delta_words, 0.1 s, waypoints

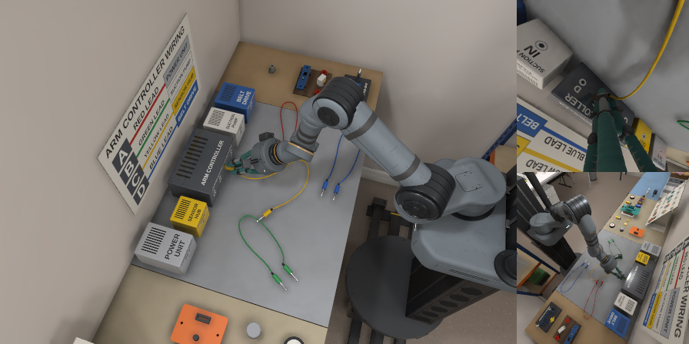R -86 1110 674, -67 71 22, 68 70 -22, 16. Camera 1963, -1 86 51, 100 1 0

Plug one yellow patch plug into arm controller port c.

R left 2 away 2 tipaway 1 ccw 1 tipleft 1 close 8
